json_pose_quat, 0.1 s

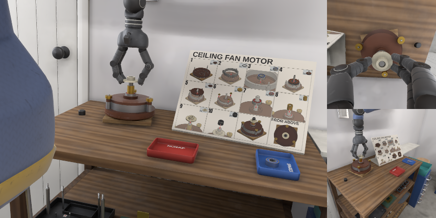R 855 -7 152, 0 0 -100, -5 100 0, 48, tips 0 -36 176, 15 34 178, -15 35 178. Base. Camera -189 -428 350, 93 26 -26, 29 -96 7
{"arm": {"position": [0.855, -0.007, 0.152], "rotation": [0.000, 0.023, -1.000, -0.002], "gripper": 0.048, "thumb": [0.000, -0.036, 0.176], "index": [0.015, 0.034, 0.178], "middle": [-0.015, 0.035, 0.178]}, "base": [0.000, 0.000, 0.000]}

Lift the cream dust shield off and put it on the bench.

{"arm": {"position": [0.852, -0.001, 0.184], "gripper": 0.033, "thumb": [0.000, -0.024, 0.173], "index": [0.015, 0.026, 0.176], "middle": [-0.015, 0.025, 0.176]}}
